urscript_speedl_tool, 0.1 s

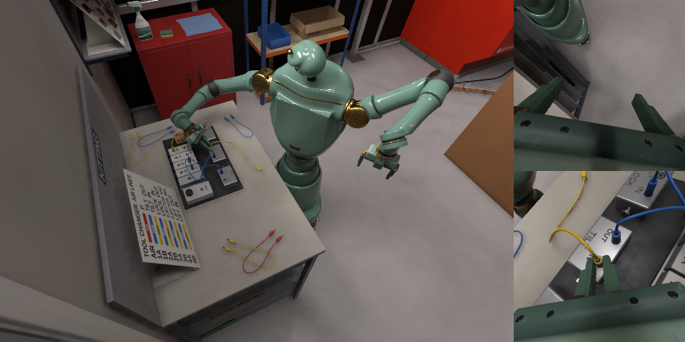R -248 1103 977, 63 74 -24, -36 0 -93, 12. L 476 902 681, 5 99 13, 86 3 -51, 110. Base. Camera 2020, 0 80 60, 100 0 0

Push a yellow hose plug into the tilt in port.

speedl(in_tool([0.010, 0.000, -0.011, 0.00, 0.00, 0.00]), a=5) # right
rq_move(254) # right
speedl(in_tool([0.000, 0.000, 0.000, 0.00, 0.00, 0.00]), a=5) # left
rq_move(0) # left
set_base([0.000, 0.000, 0.00])
